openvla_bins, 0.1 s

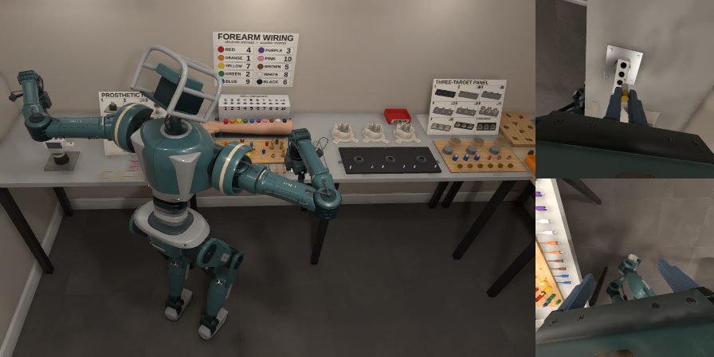R 104 -1 1567, -6 71 71, 30 69 -66, 110. L -963 -249 1710, -6 71 70, -7 -71 71, 12. Base. Camera 2120, 6 -71 -71

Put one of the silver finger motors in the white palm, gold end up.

128 128 128 128 128 128 255 128 128 128 128 128 128 0 125 134 128
